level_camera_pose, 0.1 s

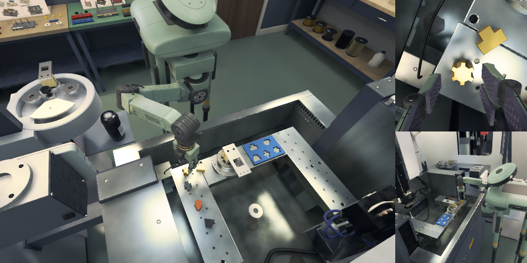R -23 738 382, 0 100 0, 77 0 -64, 48. Base. Camera 814, 2 80 59, 100 -3 0
R494685345500600500577500436048 B500500500

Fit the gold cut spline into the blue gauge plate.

R494689345500600500575500434048
